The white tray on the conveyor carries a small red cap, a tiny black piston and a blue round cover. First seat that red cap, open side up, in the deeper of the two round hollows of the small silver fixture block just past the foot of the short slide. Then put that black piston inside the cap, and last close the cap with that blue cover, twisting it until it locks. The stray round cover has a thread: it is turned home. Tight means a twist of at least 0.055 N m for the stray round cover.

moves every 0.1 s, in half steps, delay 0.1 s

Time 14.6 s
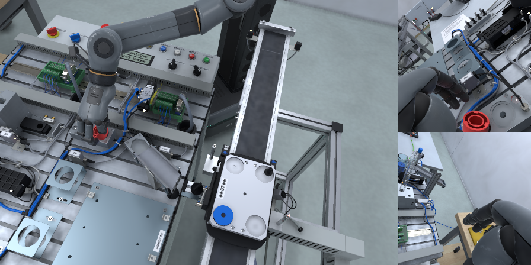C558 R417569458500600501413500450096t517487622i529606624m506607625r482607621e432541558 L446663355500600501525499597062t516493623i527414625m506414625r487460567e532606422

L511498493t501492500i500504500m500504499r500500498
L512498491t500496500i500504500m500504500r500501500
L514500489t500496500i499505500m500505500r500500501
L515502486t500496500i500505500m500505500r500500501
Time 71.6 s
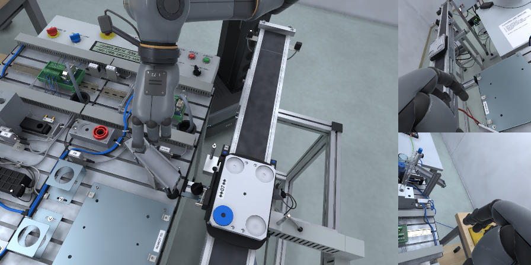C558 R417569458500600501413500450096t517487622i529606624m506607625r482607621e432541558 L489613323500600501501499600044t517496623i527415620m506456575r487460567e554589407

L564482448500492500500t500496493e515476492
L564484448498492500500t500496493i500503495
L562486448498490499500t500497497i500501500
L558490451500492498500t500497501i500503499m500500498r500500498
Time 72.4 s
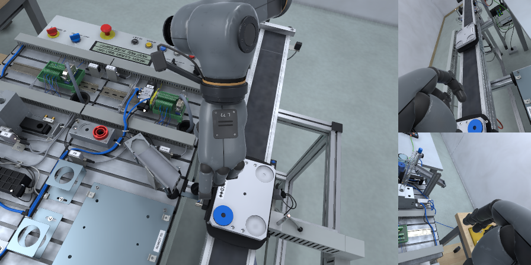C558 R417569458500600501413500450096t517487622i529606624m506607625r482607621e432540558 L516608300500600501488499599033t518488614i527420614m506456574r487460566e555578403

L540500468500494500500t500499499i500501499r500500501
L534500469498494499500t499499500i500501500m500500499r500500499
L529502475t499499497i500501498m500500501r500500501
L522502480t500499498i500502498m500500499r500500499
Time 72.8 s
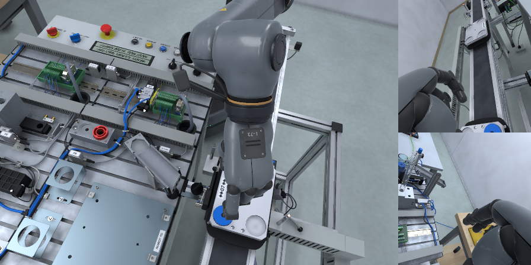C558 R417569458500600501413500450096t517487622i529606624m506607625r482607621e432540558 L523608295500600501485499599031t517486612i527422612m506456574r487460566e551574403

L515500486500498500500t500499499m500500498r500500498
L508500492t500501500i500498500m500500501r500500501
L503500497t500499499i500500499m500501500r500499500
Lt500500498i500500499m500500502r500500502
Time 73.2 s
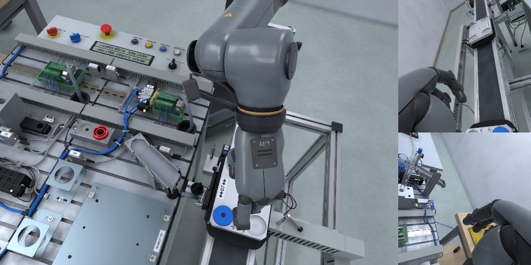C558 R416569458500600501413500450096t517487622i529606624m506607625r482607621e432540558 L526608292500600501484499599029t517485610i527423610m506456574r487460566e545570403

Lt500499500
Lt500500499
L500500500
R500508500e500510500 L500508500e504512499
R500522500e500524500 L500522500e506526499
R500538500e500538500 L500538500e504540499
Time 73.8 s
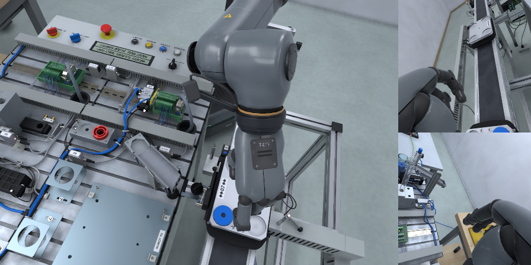C558 R417570458500600501413500450096t517487622i529606624m506607625r482607621e432541557 L526609292500600501484499599028t517485608i527423609m506456575r487460567e546570403

R500548500e498548500 L500548500e500548500
R500558500e499552502 L500558500e500554502
R498556500e499550502 L500556500e500552502
R500548502e498548500 L500548502e500548500
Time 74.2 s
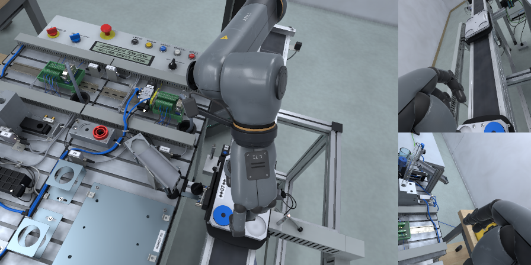C558 R417580458500600501413500450096t517487622i529606624m506607625r482607621e432551558 L526619292500600501484499599028t517485608i527423609m506456575r487460567e546580403

R500540502e500542500 L500540502e500544500
R502542500e500542500 L500542500e500544500
R500540500e500544500 L500540500e500542500
R500530500e501538498 L500530500e500538500
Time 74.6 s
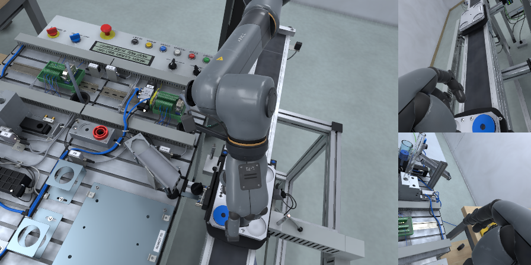C558 R417590458500600501413500450096t517487622i529606624m506607625r482607621e432561558 L526629292500600501484499599028t517485608i527423609m506456575r487460567e546590403

R500514500
hold
hold
hold
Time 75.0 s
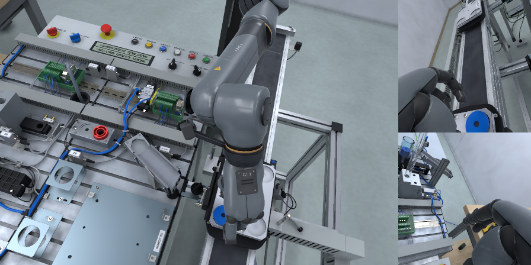C558 R417594458500600501413500450096t517487622i529606624m506607625r482607621e432565557 L526633292500600501484499599028t517485608i527423609m506456575r487460567e546595403

hold
hold
L498504500
L498506500
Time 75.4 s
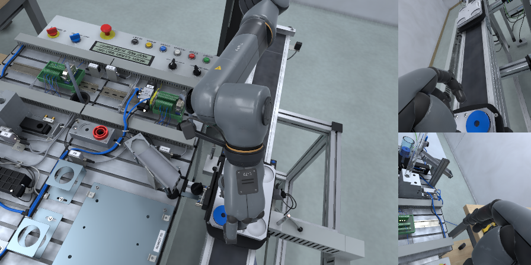C558 R417594458500600501413500450096t517487622i529606624m506607625r482607621e432565557 L526633292500600501484499599028t517485608i527423609m506456575r487460567e546595403

L500508500
L500510500
L500512502
L499512502
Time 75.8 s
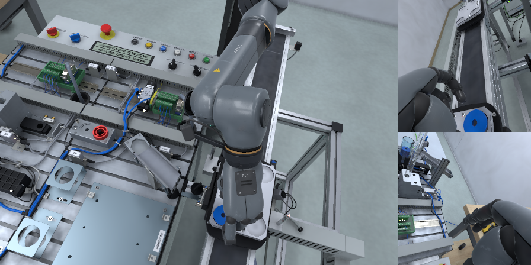C558 R417594458500600501413500450096t517487622i529606624m506607625r482607621e432565557 L526635292500600501484499599028t517485608i527423609m506456575r487460567e545595403

L500510500
L500508500
L498506500
L500506500
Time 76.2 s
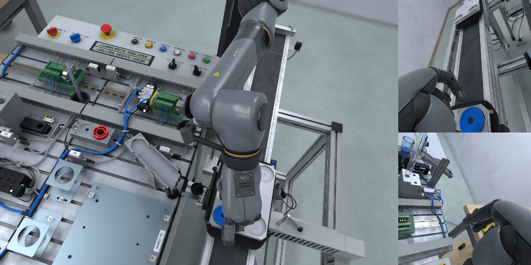C558 R417594458500600501413500450096t517487622i529606624m506607625r482607621e432565557 L525637292500600501484499599028t517485608i527423609m506456575r487460567e546596403

L500504500
L500504500
L500504500
hold
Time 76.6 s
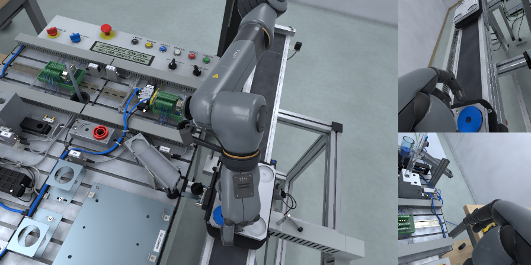C558 R417594458500600501413500450096t517487622i529606624m506607625r482607621e432565557 L525638292500600501484499599028t517485608i527423609m506456575r487460567e545597403

L500504502
hold
L502502500
L502502500
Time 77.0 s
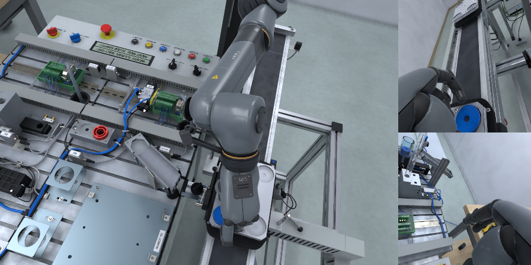C558 R417594458500600501413500450096t517487622i529606623m506607625r482607621e432565557 L525639292500600501484499599028t517485608i527423609m506456575r487460567e545597403

hold
L500502502
L500502502
L500502500
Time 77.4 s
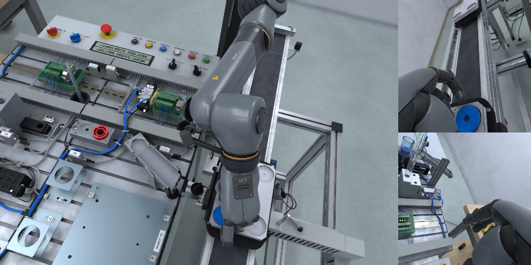C558 R417594458500600501413500450096t517487622i529606624m506607625r482607621e432565557 L525640292500600501484499599028t517485608i527423609m506456575r487460567e546598403

L500502500
hold
L500502500
L500502500
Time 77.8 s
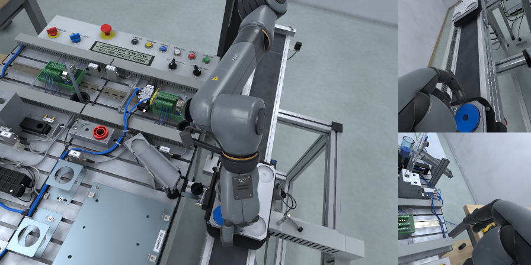C558 R417594458500600501413500450096t517487622i529606624m506607625r482607621e432565557 L525640292500600501484499599028t517485608i527423609m506456575r487460567e546598403

hold
L500502500
L500504500
hold
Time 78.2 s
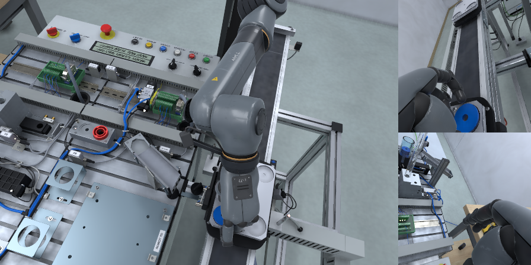C558 R417594458500600501413500450096t517487622i529606624m506607625r482607621e432565557 L525640292500600501484499599028t517485608i527423609m506456575r487460567e545598403

L500504500
R500500500
L500500500
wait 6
L500500500496500499500
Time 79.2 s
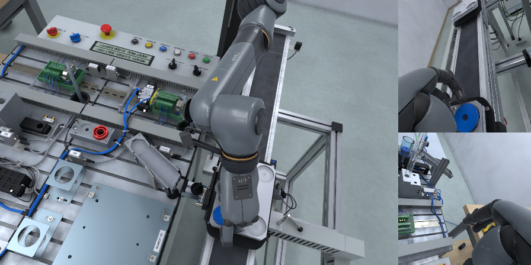C558 R417594458500600501413500450096t517487622i529606624m506607625r482607621e432565558 L525640292500600501484499599028t517484608i527423609m506456575r487460567e545598403

L500500502494500499500
L502502501496500499500
L502502500t500498500
Lt500492500
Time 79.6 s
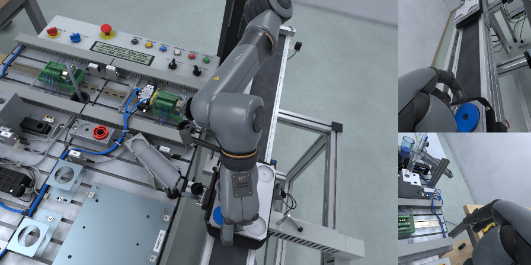C558 R417594458500600501413500450096t517487622i529606624m506607625r482607621e432565558 L526640292501600498484502599028t518484608i527423609m506456575r487460567e550601403

Lt500491500
Lt500498500i500503499m500500499r500500499
Lt500501500i500505499m500500497r500500497
L500500500t500502500
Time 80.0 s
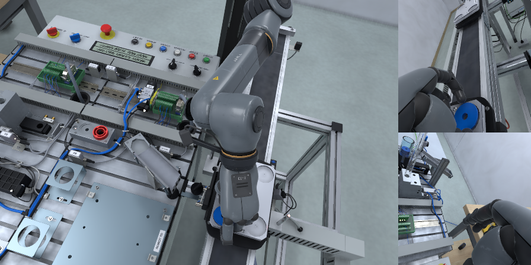C558 R417594458500600501413500450096t517487622i529606624m506607625r482607621e432565558 L526640292501600498484502599021t518478607i527426608m506456574r487460566e550601403

Lt500499500i500504500m500500497r500500497
Lt500498500i500503500m500500497r500500497
Li500503500m500500497r500500497
Lt500497499i500503499m500500497r500500497
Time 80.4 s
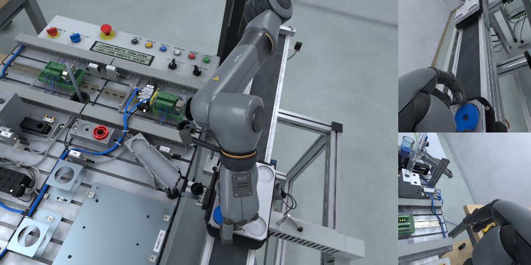C558 R417594458500600501413500450096t517487622i529606624m506607625r482607621e432565558 L525640292501600498484502599019t517478607i526429609m506456570r487460562e550601403

L500498500i500504499m500500497r500500497
L500496500m500500497r500499498
L500492500m500500497
L500488500t501496500r500499499
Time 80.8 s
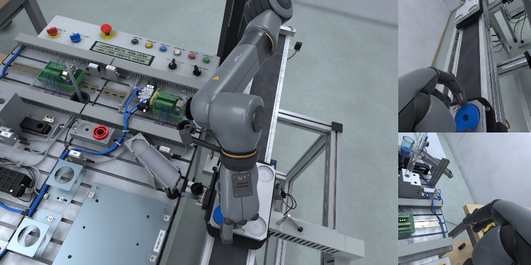C558 R417594458500600501413500450096t517487622i529606623m506607625r482607621e432565558 L525640292501600498484502599019t517478607i526429609m506456567r487459559e550601403

L500490500r500499499
hold
hold
hold
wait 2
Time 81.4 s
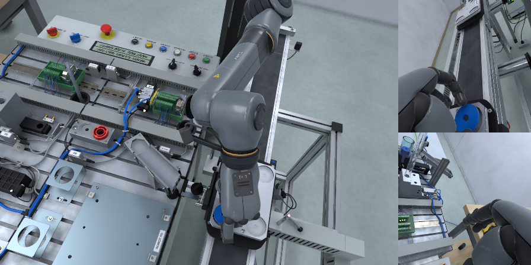C558 R417594458500600501413500450096t517487622i529606624m506607625r482607621e432565558 L525638292501600498484502599019t517478608i526429609m506456565r487458558e550600403

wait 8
L500496500
L500492500
L499486502
L497480503500498500500
L493474506
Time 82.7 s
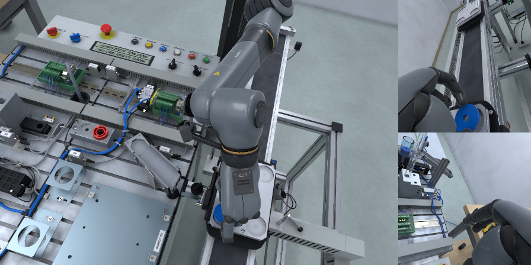C558 R417594458500600501413500450096t517487622i529606624m506607625r482607621e432565558 L525636292501600498483502599019t517478608i526429609m506456565r487458558e550599403

L490470509
L483472516500498500500
L476472520
L467478526500498500500
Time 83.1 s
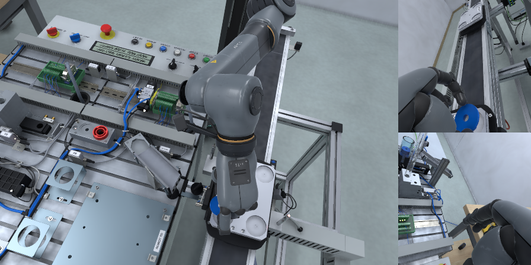C558 R417594458500600501413500450096t517487622i529606624m506607625r482607621e432565558 L521630295501600498482502598019t517478608i526429609m506456565r487458558e552600403

R500500500 L462482532
L455488535502498500500
L453492538502496500500
L448496541
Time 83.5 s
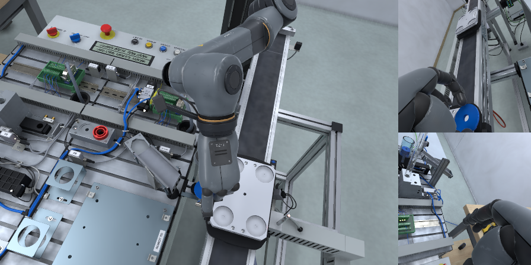C558 R417594458500600501413500450096t517487622i529606623m506607625r482607621e432565557 L512627302501600498480502598019t517478608i526429609m506456565r487458558e553602403

L447500544
L445502544502498501500
L443502546502496501500
L442504549500496500500
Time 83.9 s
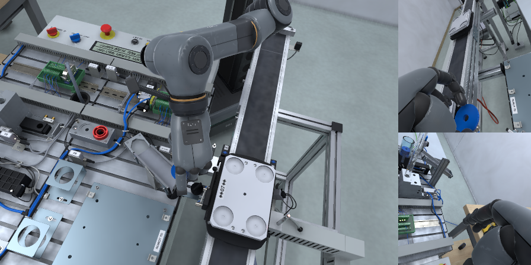C558 R417594458500600501413500450096t517487622i529606624m506607625r482607621e432565557 L502627311500600499479501598019t517478608i526429609m506456565r487458558e551605404

L442508549e484512504
L440512549502498500500e481508505
L440512549502496500500e473512508
L438516550502496500500
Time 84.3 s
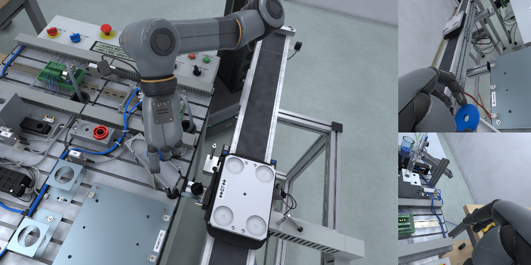C558 R417594458500600501413500450096t517487622i529606623m506607625r482607621e432565557 L489629321501600499476501597019t517478608i526429609m506456565r487458558e548608405

L438516550
L440516549500498502500
L442518549500496502500
L444520548502496500500
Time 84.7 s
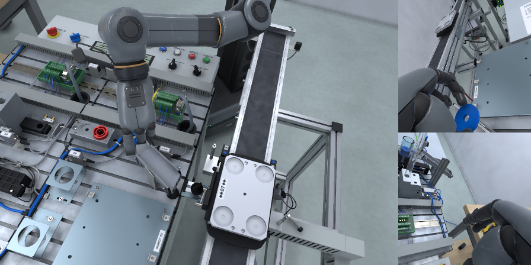C558 R417594458500600501413500450096t517487622i529606624m506607625r482607621e432566557 L474633333500600499474501596019t517478608i526429609m506456565r487458558e539612408

L443524546502496500500
L445526546
L447528544500498500500
L452532540500498500500
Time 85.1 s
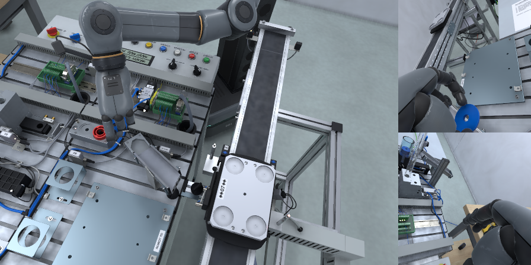C558 R417595458500600501413500450096t517487622i529606623m506607625r482607621e432566557 L464638342500600500472500596019t517478608i526429609m506456565r487458558e533614411

L456534539500496500500
L457536537
L462538532502498500500e477504516
L468540528502498501500
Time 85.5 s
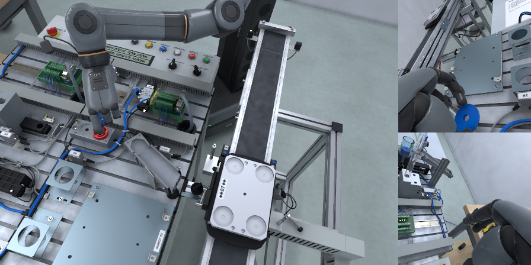C558 R417594458500600501413500450096t517487622i529606624m506607625r482607621e432566557 L454646350501600500470500595019t517478608i526429609m506456565r487458558e526617415

L473540525500498502500
L478540520
L483538514500498500500
L488536509
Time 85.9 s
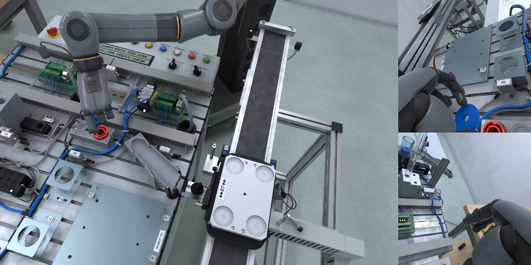C558 R417594458500600501413500450096t517487622i529606624m506607625r482607621e432565557 L448654355500600501468499595019t517478608i526429609m506456565r487458558e522618419

L493534506
L497528503
L499522502500498500500
L500514502
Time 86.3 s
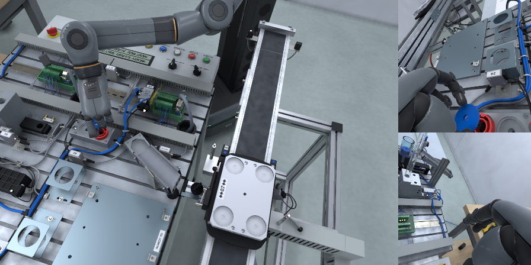C558 R417594458500600501413500450096t517487622i529606624m506607625r482607621e432565557 L447662356500600501467499594019t517478608i526429609m506456565r487458558e520620421

L500508500
hold
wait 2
L502500500
L502502500
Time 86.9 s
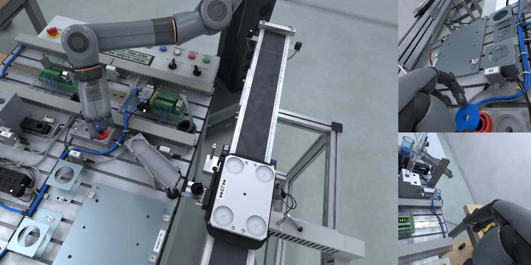C558 R417594458500600501413500450096t517487622i529606623m506607625r482607621e432565557 L447663356500600501467499594019t517478608i526429609m506456565r487458558e519620422

L500506500
L500508500
L500508500
L500510500
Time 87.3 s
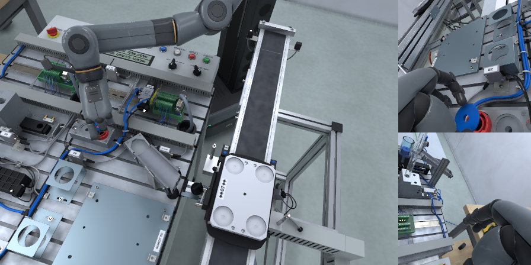C558 R417594458500600501413500450096t517487622i529606623m506607625r482607621e432565557 L447664356500600501467499594019t517478608i526429609m506456565r487458558e519621422

L500510500
L500510500
L500510500
L500508502
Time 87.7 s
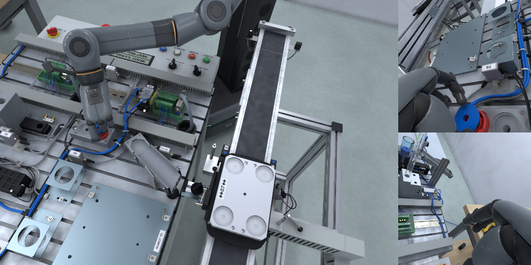C558 R417594458500600501413500450096t517487622i529606624m506607625r482607621e432565557 L447666355501600501467499594019t517478608i526429609m506456565r487458558e519621422

L500506502
L500504500
L500504500
hold
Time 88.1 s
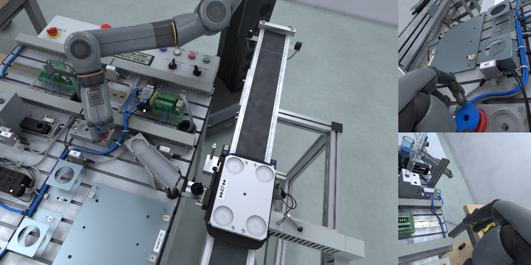C558 R417594458500600501413500450096t517487622i529606624m506607625r482607621e432565557 L447668355501600501467499594019t517478608i526429609m506456565r487458558e519622423

L500502502
L500504500
L500504500
hold
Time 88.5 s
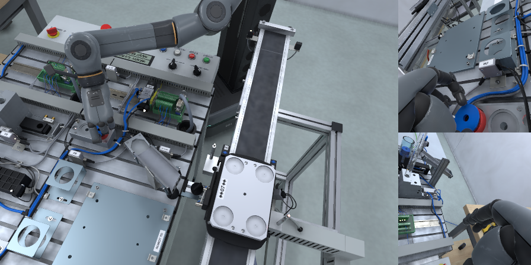C558 R417594458500600501413500450096t517487622i529606624m506607625r482607621e432565557 L447668356500600501467499594019t517478608i526429609m506456565r487458558e519622423

L500504500
hold
L500500500
hold
hold
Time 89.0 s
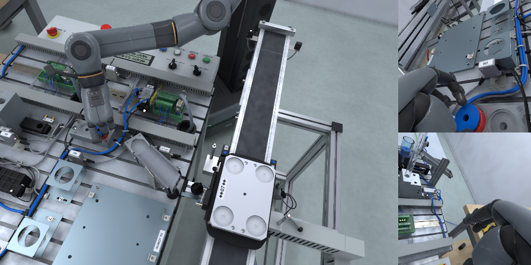C558 R417594458500600501413500450096t517487622i529606624m506607625r482607621e432565557 L447668356500600501467499594019t517478608i526429609m506456565r487458558e519622423

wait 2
Lt500496498
hold
L502500500500508500500
L502502500500516500500
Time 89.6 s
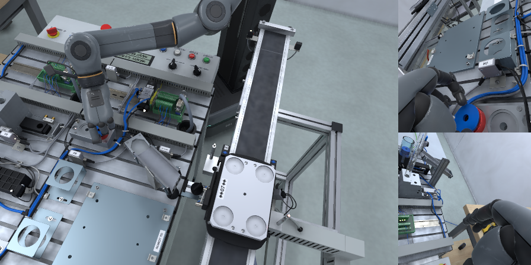C558 R417594458500600501413500450096t517487622i529606624m506607625r482607621e432565558 L447668356500600501467499595019t517478607i526429609m506456565r487458558e520622422

L502502500500518500500
L500502500500518500500
L500502500500518500500
L500502500500520500500
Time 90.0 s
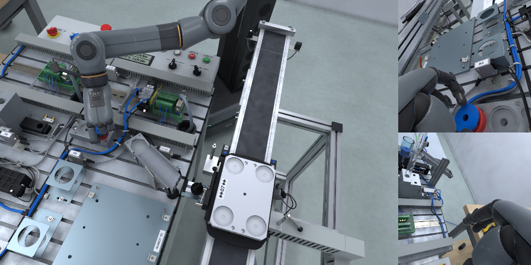C558 R417594458500600501413500450096t517487622i529606624m506607625r482607621e432565557 L447669355501600500480500598019t517478607i526429609m506456565r487458558e524624421

L500504500500520500500
L500502500500518502500
L500502500502518501500
L501502498502518500500
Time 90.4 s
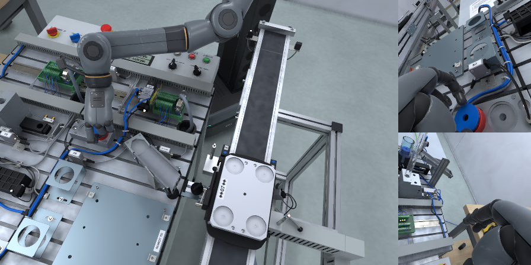C558 R417594458500600501413500450096t517487622i529606624m506607625r482607621e432565557 L447669356500600500494500600019t517477607i526429609m506456565r487458558e529626419

L501502498500518500500
L500502498500518500500
L500502500500520500500
L500502500500520500500
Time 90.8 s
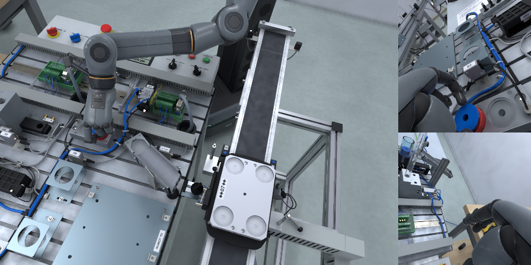C558 R417594458500600501413500450096t517487622i529606624m506607625r482607621e432565557 L447669355500600501506499600019t517477607i526429609m506456565r487458558e532626418

L500502498500518500500
L500502498500518500500
L500502498500518500500
L500502500502518500500
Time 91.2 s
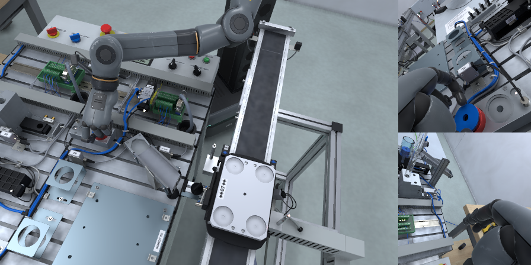C558 R417594458500600501413500450096t517487622i529606624m506607625r482607621e432565557 L447669355500600500522500598019t517477607i526429609m506456565r487458558e536626417

L500502500502518500500
L500502500500518500500
L501502498500520500500
L501502498500520500500
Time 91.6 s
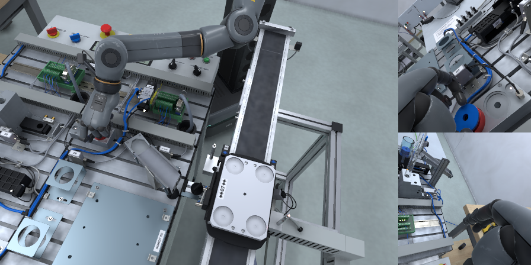C558 R417594458500600501413500450096t517487622i529606624m506607625r482607621e432565557 L447669355501600501534499594018t517477607i526428609m506456565r487458558e538626416

L500500498500518500500
L500500500500516502500
L500502500500510502500
L500502500500504500500
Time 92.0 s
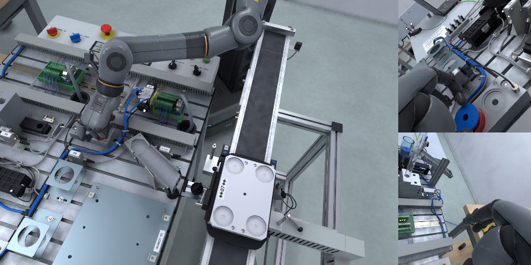C558 R417594458500600501413500450096t517487622i529606624m506607625r482607621e432565557 L447669355500600501547499588018t517477607i526428609m506456565r487458558e541626415

hold
Lt500497500
L500500500500502500500
L500502500500508500500
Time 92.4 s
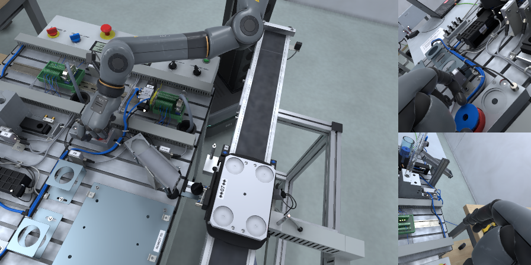C558 R417594458500600501413500450096t517487622i529606624m506607625r482607621e432565557 L447669355501600501548499588018t517477607i526429609m506456565r487458558e541626415

L500502498500514500500
L500502498500518500500
L500502500500518500500
L500502500500518500500
